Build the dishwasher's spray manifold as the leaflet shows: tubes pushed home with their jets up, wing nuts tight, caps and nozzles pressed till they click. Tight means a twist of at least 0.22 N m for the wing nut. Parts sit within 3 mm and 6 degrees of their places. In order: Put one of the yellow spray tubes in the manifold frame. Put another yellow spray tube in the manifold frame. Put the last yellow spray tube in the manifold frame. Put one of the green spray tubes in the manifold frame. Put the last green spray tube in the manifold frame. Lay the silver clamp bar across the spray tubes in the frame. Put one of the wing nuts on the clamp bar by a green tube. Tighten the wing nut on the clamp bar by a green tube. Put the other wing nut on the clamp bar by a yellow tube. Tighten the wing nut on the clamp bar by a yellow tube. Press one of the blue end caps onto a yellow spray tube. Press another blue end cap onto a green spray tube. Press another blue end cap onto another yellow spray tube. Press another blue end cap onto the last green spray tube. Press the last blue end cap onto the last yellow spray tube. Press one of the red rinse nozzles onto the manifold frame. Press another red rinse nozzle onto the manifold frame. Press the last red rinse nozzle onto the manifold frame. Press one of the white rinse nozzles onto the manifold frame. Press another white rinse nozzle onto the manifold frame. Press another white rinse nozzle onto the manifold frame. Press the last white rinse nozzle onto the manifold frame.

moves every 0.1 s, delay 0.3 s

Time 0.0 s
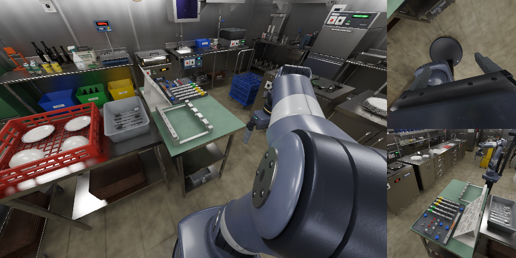C544 R562598332500600500597500524110e526532256

hold
B500499501
B501495502
B503490504
B504484507
B505479510
B506474512
B508470513
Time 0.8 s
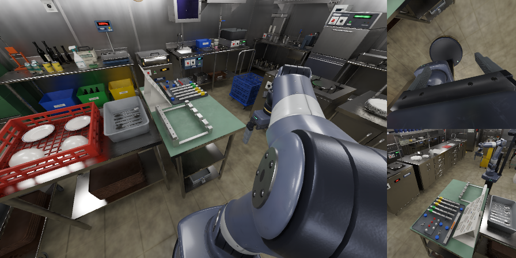C544 R562598332500600500597500524110e526532256

B509465515
B511461518
B512456520
B513452522
B514448523
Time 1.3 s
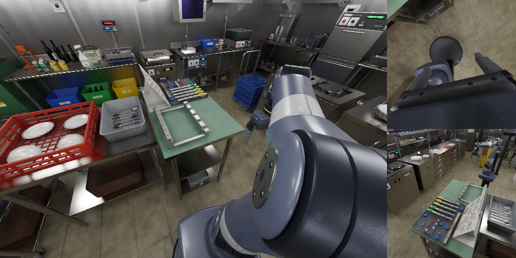C544 R562598332500600500597500524110e525532256

B514446524
B515443526
B517439528
B518436529
B518435530
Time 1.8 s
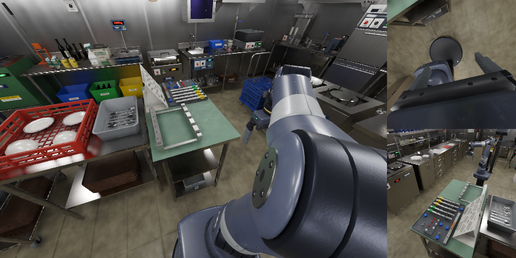C544 R562598332500600500597500524110e524532255

B519432531
B519430531
B519429532
B520428533
B520429533
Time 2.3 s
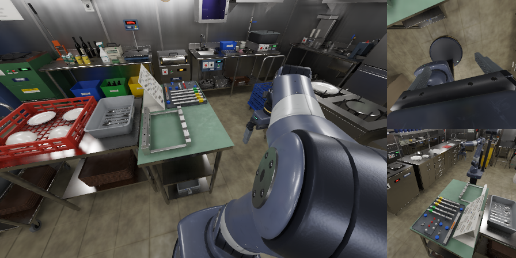C544 R562598332500600500597500524110e523532255

B520427533
B520429532
B520429532
B520430532
B519431532
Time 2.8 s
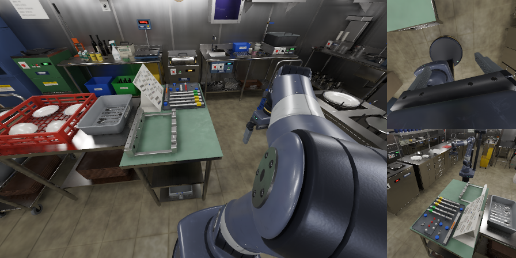C544 R562598332500600500597500524110e526532256

B518433531
B518434530
B517437528
B516440527
B516443526
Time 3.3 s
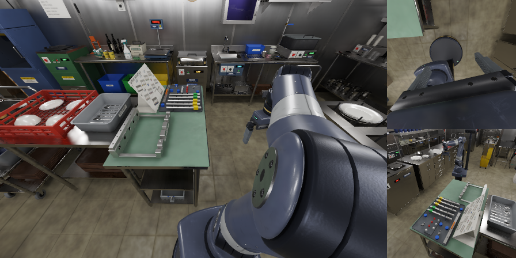C544 R562598332500600500597500524110e526532256

B515446525
B514449523
B512454521
B511457519
B510461517
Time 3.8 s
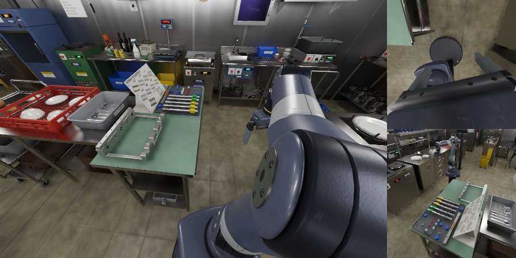C544 R562599332500600500597500524110e524532255

B509466515
B508471514
B506476511
B505481509
B503486506
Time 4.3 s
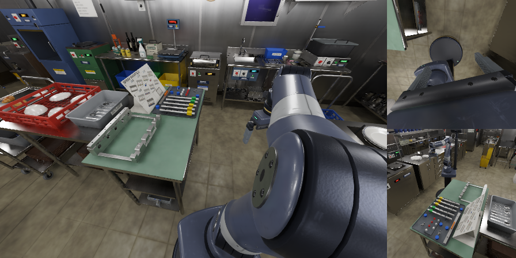C544 R562599332500600500597500524110e525532256

B502491504
hold
B502497503
B504494506
B508489511
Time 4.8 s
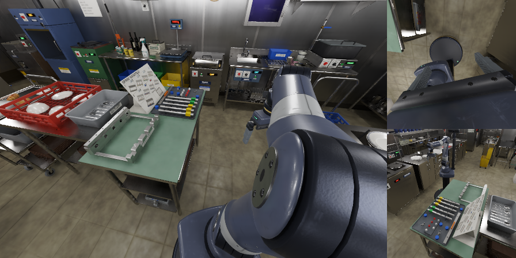C544 R562599332500600500597500524110e526532256

B511484516
B515479521
B518475526
B521471530
B525466535
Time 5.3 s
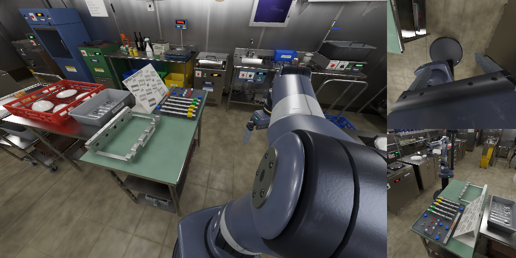C544 R562598332500600500597500524110e526532256

B528462539
B530459542
B533455546
B535452550
B537450552
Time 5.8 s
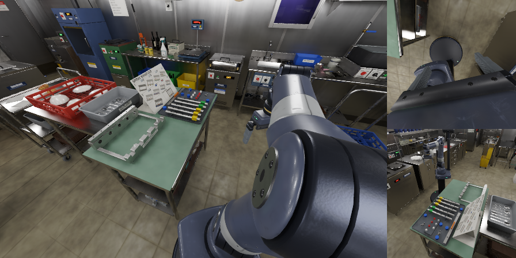C544 R562598332500600500597500524110e525532255

B540447555
B542445557
B543444559
B543443559
B544442560
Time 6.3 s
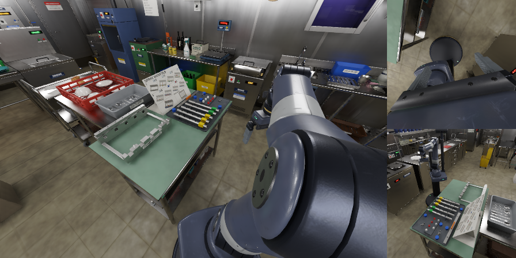C544 R562598332500600500597500524110e524532254

B545441562
B545442562
B545442561
B544442560
B543442560
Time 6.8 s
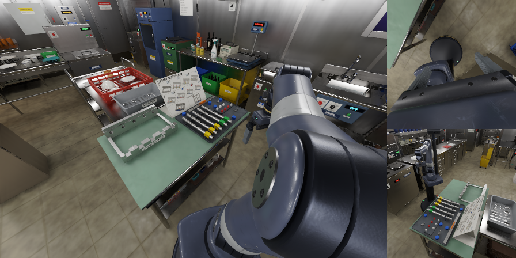C544 R562598332500600500597500524110e526532256

B541445557
B541446557
B540448555
B537450552
B534454547
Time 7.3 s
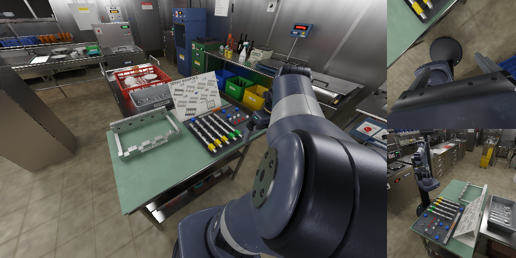C544 R562598332500600500597500524110e524532254

B532457544
B529460541
B527463538
B523468533
B520472529
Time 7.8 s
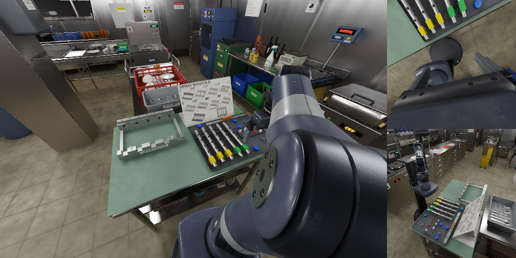C544 R562599332500600500597500524110e526532256

B517477524
B514481519
B510485515
B506491509
B503496504
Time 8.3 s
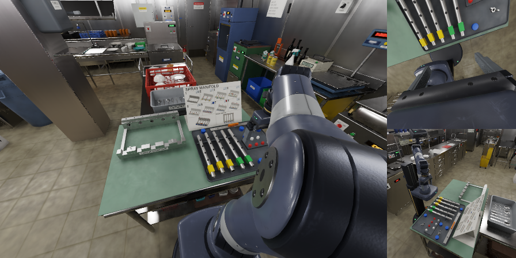C544 R562599332500600500597500524110e526532256

hold
hold
hold
hold
R497508506501500500460
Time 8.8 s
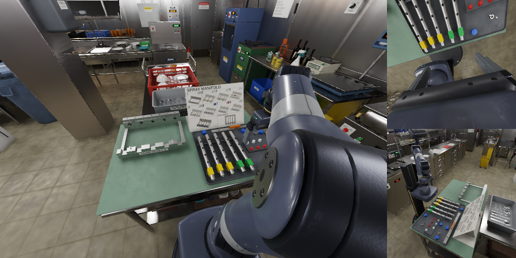C544 R562598332500600500597500524110e526532256

R493518512503500501460
R488529519505500501460
R485535524506500501460
R483540528506500501460
R482544530507500502460
R481544531508500502465
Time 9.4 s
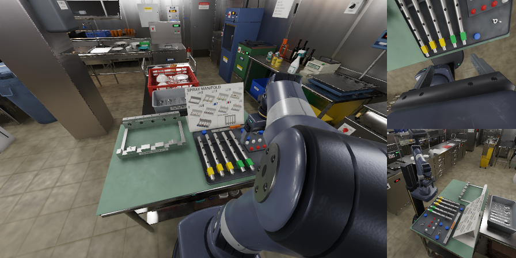C544 R559606337499600504597500524087e528532258

R481543530508501502500
R480544530508500502500
R481544529507500501500
R485540523506500501500
R489536517505500501500
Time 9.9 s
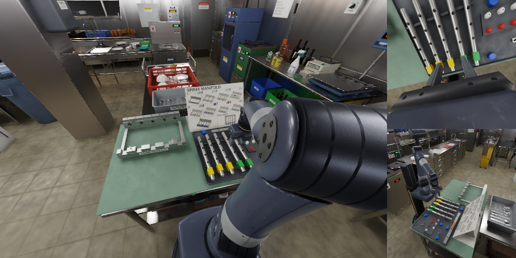C544 R549629353496599516597500523042e532531271

R495527509
R499520503
R500513499
R500508499
R501505500
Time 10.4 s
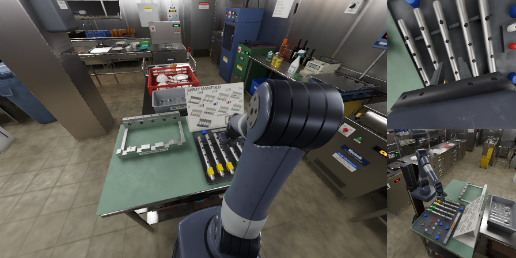C544 R542649363495597524597500523034e535534288

R501505499
hold
hold
R500500500
hold
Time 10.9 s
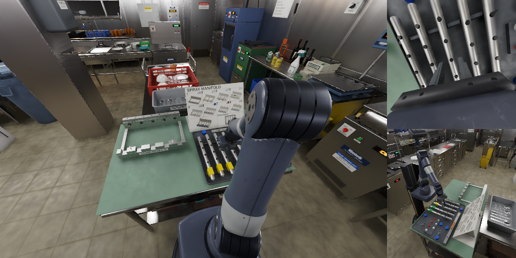C544 R542654363495597525597500523034e535536292

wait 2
R500507499501501500500
R500514499
R500517499
R500516500
R500513500
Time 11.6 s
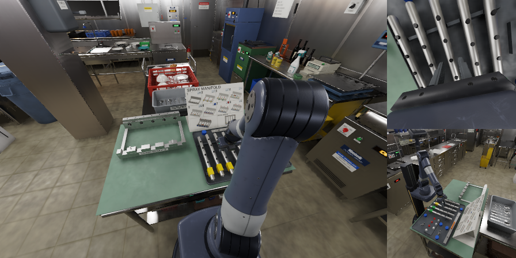C544 R542657363495597525597499522034e535536293

R500510500
R500507499
R500505499
hold
hold
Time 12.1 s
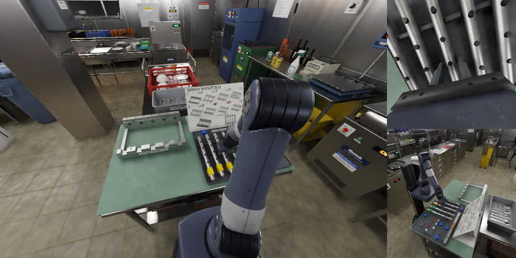C544 R542664363495597525597499522034e537538300

R501499500500500501466
hold
hold
R500500499
hold
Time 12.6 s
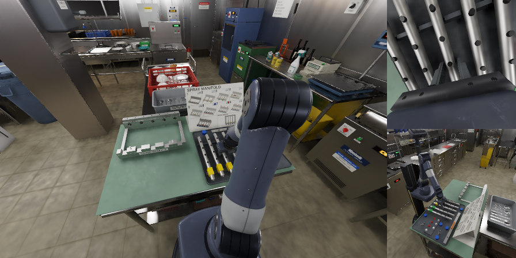C544 R542665363494597525598500522026e537539301

hold
R500489499
R499477499
R498465500
R495459500
R486463501
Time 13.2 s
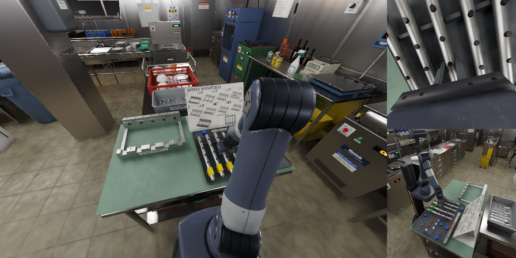C544 R542663363494597525598500522021e537538299

R475474502
R461486504
R449494505
R442498506
R440499507
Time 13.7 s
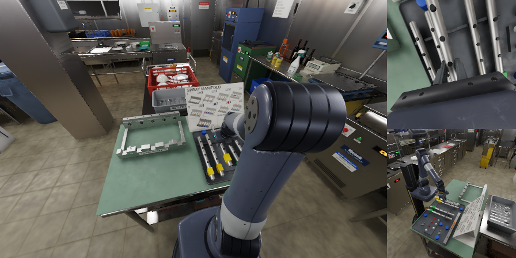C544 R536646363494597525598500522021e532534285

R438499507
R436499506
R436499506
R436499507
R437500507500499501500
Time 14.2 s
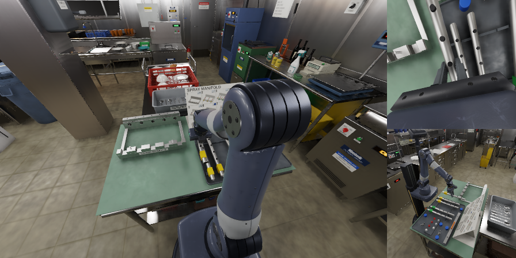C544 R502644366495597525598499522021e525534287

R436500506
R437499506
R436498506
R437498506
R437499506
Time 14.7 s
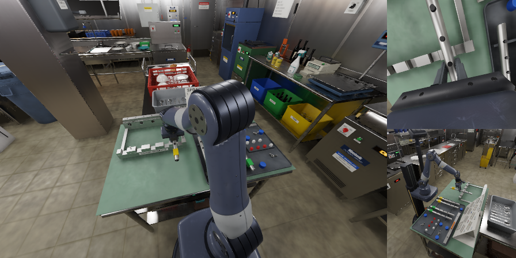C544 R467644369494597525597500523021e511539296

R438499506
R439498506
R440498506
R438499506
R442500506
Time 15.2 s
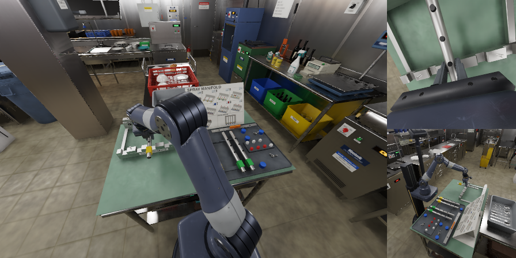C544 R432644372495597525597500523021e492549303

R446499505
R459501504
R471504503
R486508502
R496510501
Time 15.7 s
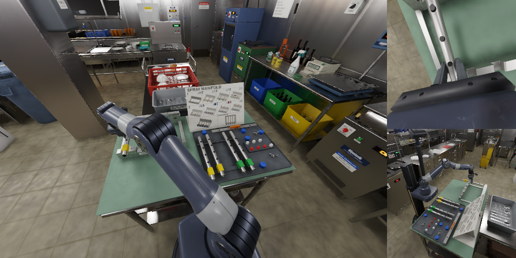C544 R401644375494597525597500523021e473569309

R500508500
R501505499
R501504499
R502504499
hold
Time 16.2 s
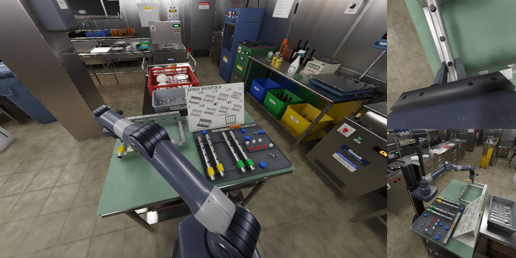C544 R395649375494597525597500523021e466578311

hold
hold
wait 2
R502497499
hold
hold
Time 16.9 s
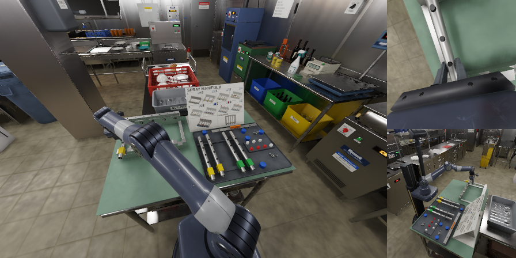C544 R395651375494597525597500523021e466578312

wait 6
R501499499
R501501499
R500503500
R500504500500499500500
R500504500
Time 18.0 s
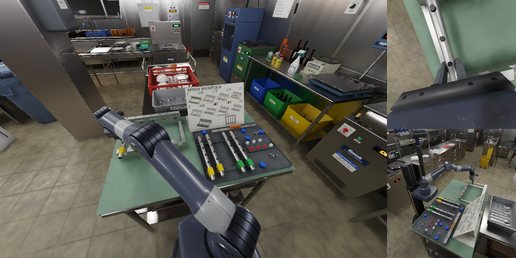C544 R395651375494597525597500523021e466578312

R501504500
R501503500
R501503500
R501504499
R501504499
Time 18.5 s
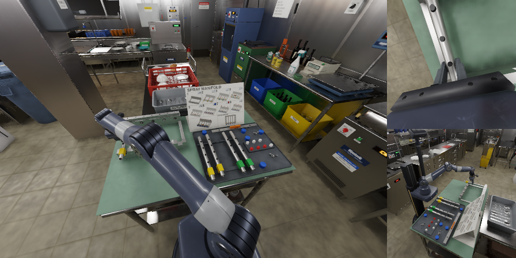C544 R395653376494597525597500524021e466580312

R502504499
R502504499
R501503500
R500502500
R501501501
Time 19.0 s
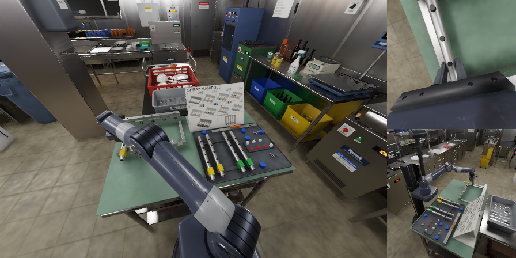C544 R395657376494597525597500524021e465581312

R501499502
R501498503
R500498502
R500498503
R500498504
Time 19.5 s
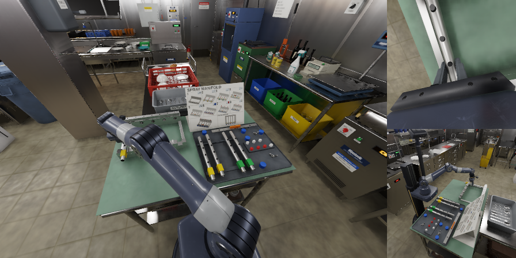C544 R394658377494597525597500524021e465582313

R501499504
R500498504
R500498505
R500499505
R500499505
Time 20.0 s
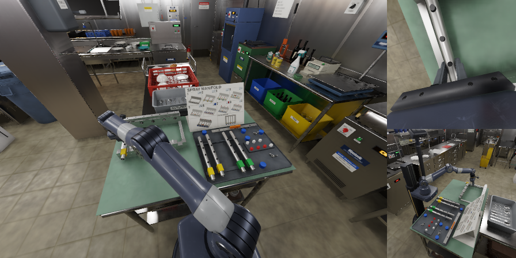C544 R394659379494597525597500524021e464585314

R500498504
R500498504
R500498505
R500499504
hold
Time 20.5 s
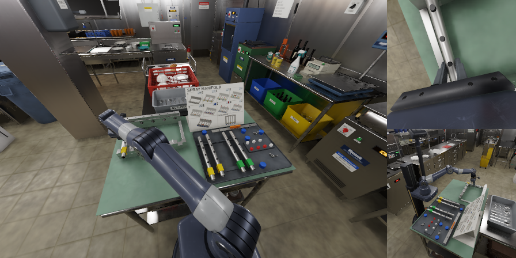C544 R393659382494597525597500524021e464589316

R501498499
hold
R501498499500500500500
hold
hold
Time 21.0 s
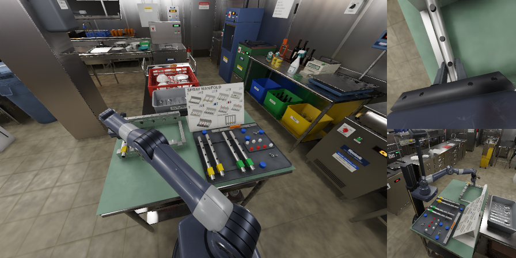C544 R393659383494597525597500524021e463590317

hold
R502499500500500500514
R502499500500500500513
hold
hold
R501493499
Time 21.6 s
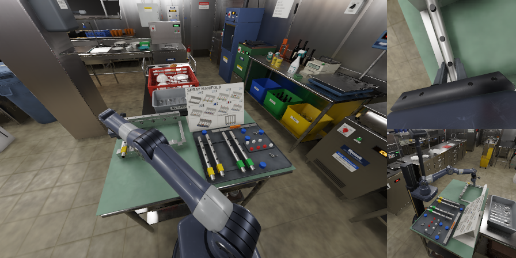C544 R393658383494597525597500524023e463590317

R501483499
R505474498
R510470497
R520475496
R531484494
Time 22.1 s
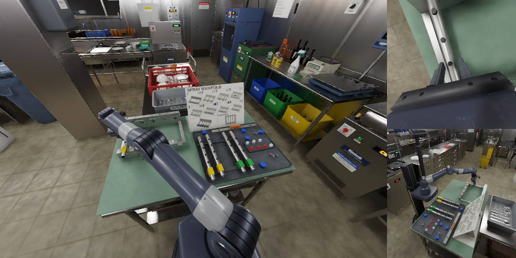C544 R393655383494597525597500523034e463590317

R543491492499500500500
R552496490
R556498489499500500500
R557499488
R556499489498500499500
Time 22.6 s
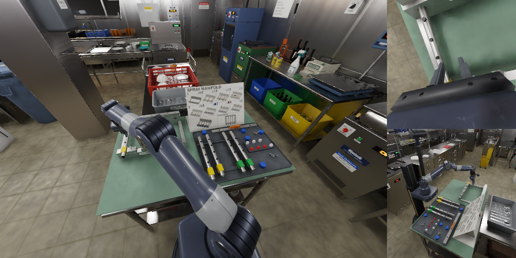C544 R403645381494597525597500524034e473571313

R558499489
R556499489
R555499489499501499500
R556499489
R556499490498500499500
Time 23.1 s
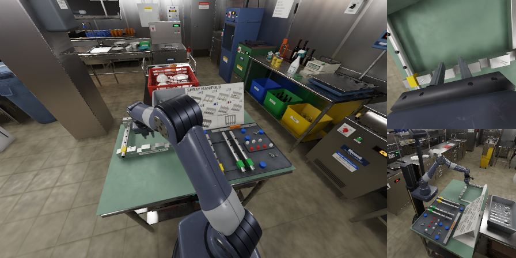C544 R436645376494597523597500524034e492551306

R556499490
R555499490
R556499489499501500500
R556499489
R556500490499500499500
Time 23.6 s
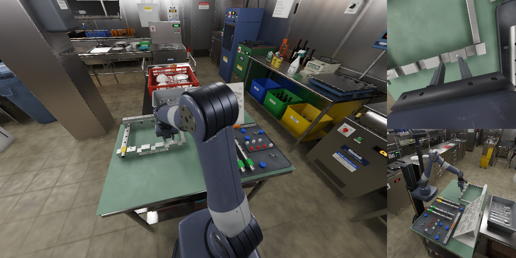C544 R466645371495598521597500524034e508541299

R556500490499500499500
R556499491499500499500
R557499491499500499500
R555501491499500499500
R551502491499500499500
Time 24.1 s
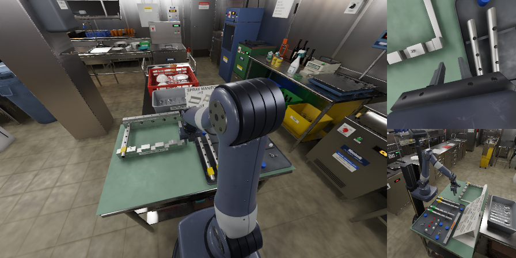C544 R496645366495598519597500523034e521536291

R543503492499500499500
R531507494
R518512497
R508516498
R502514500
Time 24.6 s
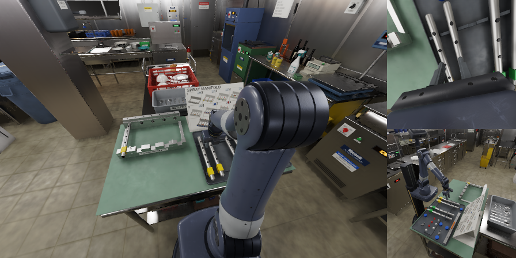C544 R523646362496598518597500523034e529534286

R501509500
R501507499
R500506499
R500504499
hold
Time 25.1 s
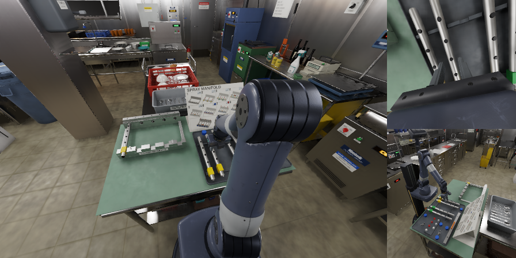C544 R528652361496598517597500523034e531535291

hold
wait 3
R500500501
hold
hold
R500500499
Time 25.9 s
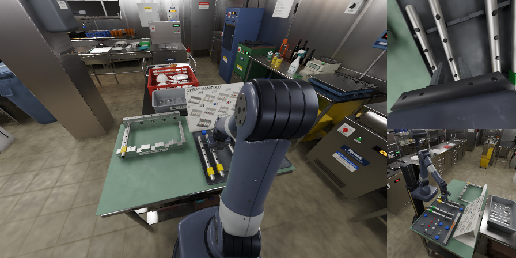C544 R528654360496598517597500523034e531535292

hold
R500501499
R500507499
R500513498499501500500
R500517498
R500517498
R500515498
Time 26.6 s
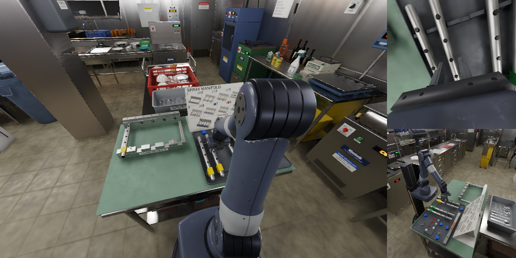C544 R528655361496598517597500523034e530536293

R500510499
R500506500
R501504500
R501502500
hold
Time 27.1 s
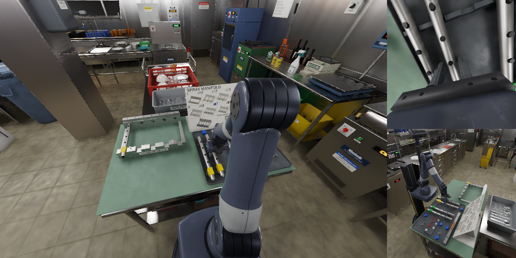C544 R528664360497599516597500522034e530538300

R500500500
R500500500500500500466
hold
hold
hold
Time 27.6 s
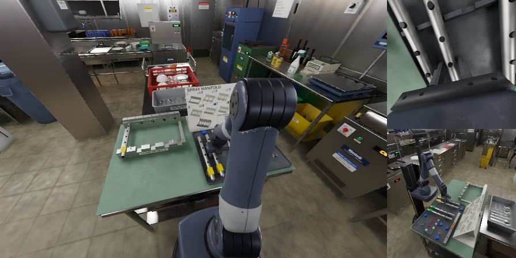C544 R528665360497599516597500522034e530539301

hold
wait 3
R500490499
R500478499
R499467500
R497461501
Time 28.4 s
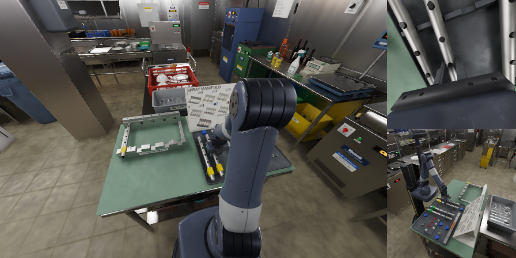C544 R528665360497599516597500522021e530539301

R490464503
R481472505
R470483509
R461491511
R453497513
